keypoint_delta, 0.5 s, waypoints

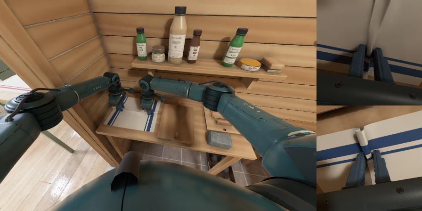R -53 501 433, 0 100 0, -18 0 -98, 16. L -228 501 464, 0 100 0, -17 0 -98, 16. Base. Head -12 46. Camera 514, 0 72 70, 100 0 0

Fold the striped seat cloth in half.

R500505500500500494501500503 L499505500501500503499500493 B500500500
